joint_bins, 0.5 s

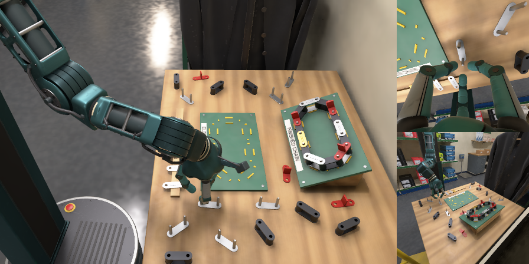R joints 25 26 70 38 -83 106, 528 -134 60, 0 0 -100, -67 -74 0, 23, tips 0 -20 153, 17 10 152, -17 10 152. Torso joints 811. Base. Camera 561 -631 752, -6 71 -70, 100 8 1

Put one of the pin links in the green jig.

127 129 107 130 144 116 41 128 128 128 128 128 128 128 128 128 128 128 128 128
